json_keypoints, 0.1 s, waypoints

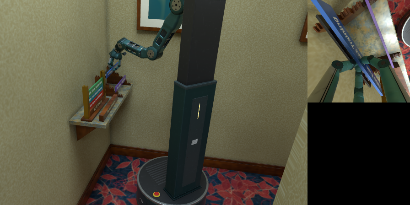R 583 216 954, 20 23 -95, -97 20 -16, 2, tips 0 -6 151, 14 8 151, -5 3 151. Base. Camera -1116 934 1529, 76 -50 -42, -53 -85 5
{"arm": {"points": [558.6, 188.2, 1068.5, 593.7, 213.8, 956.1, 572.6, 218.3, 952.6], "thumb": [0.0, -6.2, 150.9], "index": [13.7, 7.9, 151.5], "middle": [-4.9, 2.8, 151.4]}, "base": [0.0, 0.0, 0.000]}

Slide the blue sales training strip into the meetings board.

{"arm": {"points": [552.1, 191.6, 1122.2, 598.7, 215.1, 1011.8, 554.9, 224.4, 1004.6], "thumb": [0.0, 16.4, 135.2], "index": [-16.6, -9.1, 128.4], "middle": [24.0, -14.1, 125.5]}, "base": [-0.2, 0.0, 0.000]}
